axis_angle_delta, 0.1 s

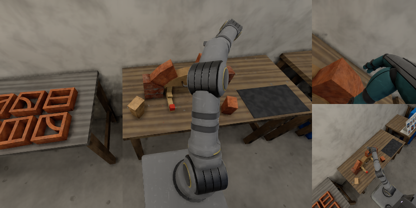R 609 -239 322, 5 -8 -100, 96 -28 7, 81, tips 13 -8 104, 18 85 105, 3 86 106. Base. Head -8 55. Camera 11 148 772, 57 -8 -82, -14 -99 0

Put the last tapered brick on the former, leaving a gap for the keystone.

position: -3.5 -2.3 -2.2; rotation: 0.26 -0.29 -0.92 18.2; gripper: 8.0; thumb: 0.0 0.1 0.0; index: 0.0 0.0 0.0; middle: 0.0 0.0 0.0
